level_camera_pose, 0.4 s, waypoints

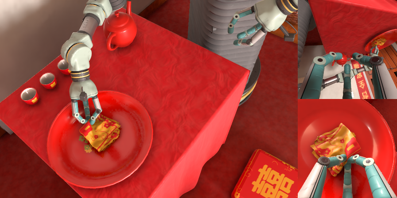R -268 795 445, 4 78 -62, -97 17 15, 0, tips 0 -10 144, 4 5 143, -7 5 144. L 230 597 617, -61 78 13, -6 12 -99, 30, tips 0 23 147, 20 -12 146, -20 -12 147. Camera 831, -6 83 55, 100 7 0
R433699361504578438403517515000t500500500i500500500m500500500 L557649404439578513494512401030t500500500i500500500m500500500

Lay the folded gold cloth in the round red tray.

R433700361504578438403517515000t500503498i499496497m503497497
